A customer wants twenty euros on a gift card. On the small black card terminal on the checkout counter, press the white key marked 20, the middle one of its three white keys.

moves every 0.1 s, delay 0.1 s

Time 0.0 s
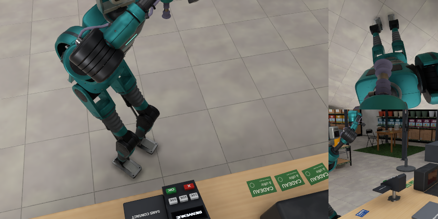C556 R500624407500600500447500415040e462612358

hold
R500503494499501500500
R501507485498502499500
R502511474497504498500
R503515464495506497500e484509482
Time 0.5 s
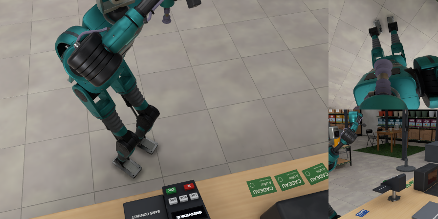C556 R500626402501600498445499416040e461613356

R504518457494507497500e480511480
R504520454494508497500e480514480
R504522452493508496500
R504521452493507496500
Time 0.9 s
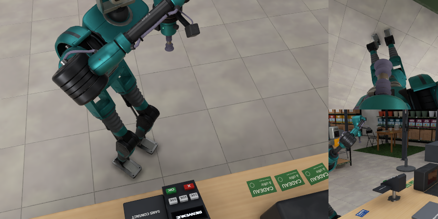C556 R502635383505599489436495423040e454619347

R504521452493508497500
R504523452493508497500
R504523453493508496500
R504523454493508496500
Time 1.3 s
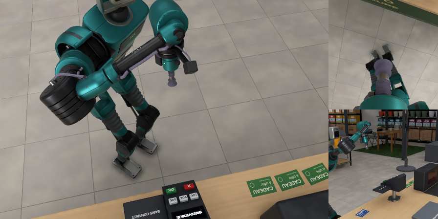C556 R505645361509597478427491432040e446627339

R504524454492508496500e484513491
R505526454492508496500e485513492
R505526455493507496500e487513493
R504527455493507496500e489515493
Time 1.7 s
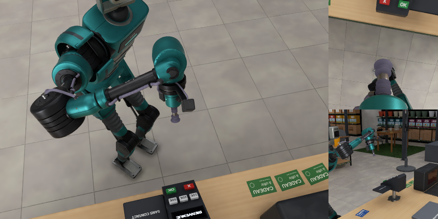C556 R507656340511594466419489443040e439634334

R504529456493508496500
R505531458493508496500
R506531463494507497500
R505529469496505497500
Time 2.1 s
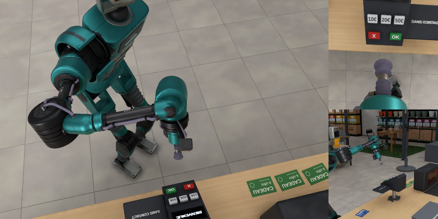C556 R509669321511589456412488454040e436641332

R504525477497503498500
R503519485
R502511493
R501504497
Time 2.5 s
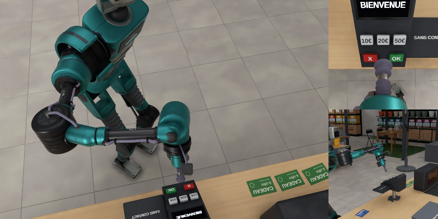C556 R511679312511587452410488458040e436645330

hold
hold
R500501500
R501507493
R503513486
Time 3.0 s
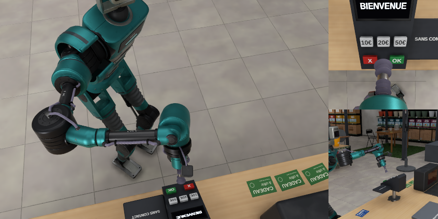C556 R511680311511587452410488458040e436646330

R503516485
R503516486
R502513490
R501511493
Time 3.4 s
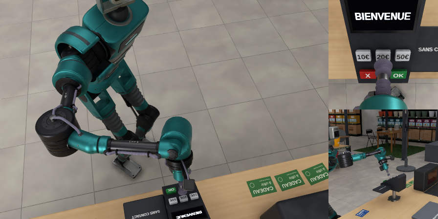C556 R512687305511587452410488458040e437649329

R501508495
R501507496
hold
hold
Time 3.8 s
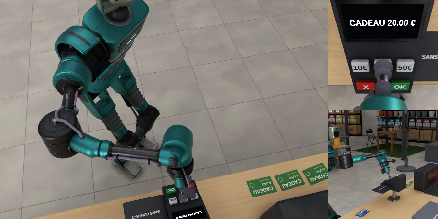C556 R513690302511587452410488458040e438650329

hold
R499493504
R498483510
R497472516
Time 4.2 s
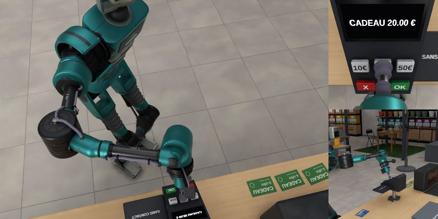C556 R512689303511587452410488458040e437650329

R496463521e496484504
R495460523e498480505
R495461522
R496470517
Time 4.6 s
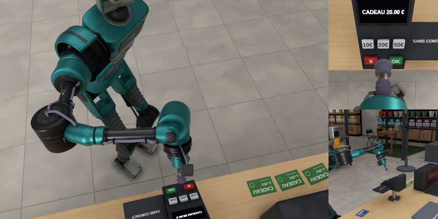C556 R511674312512587452410489458040e436643331

R498480511
R499490505
hold
hold
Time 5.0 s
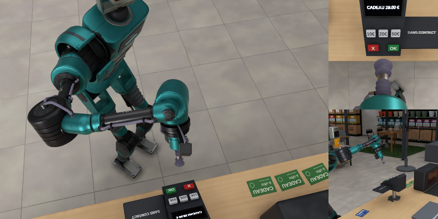C556 R509665317511587452410489458040e436640332

hold
hold
hold
hold
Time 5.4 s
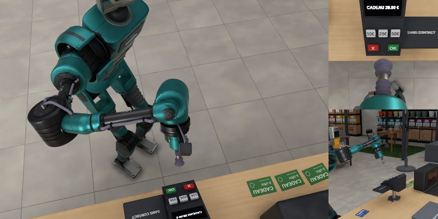C556 R509664317511587452410489458040e436639332

hold
hold
hold
hold
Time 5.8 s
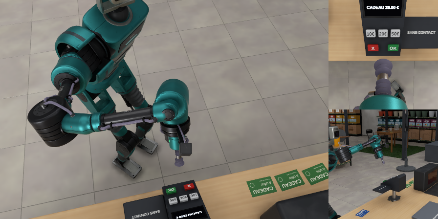C556 R509665317511587452410489458040e436639332

done
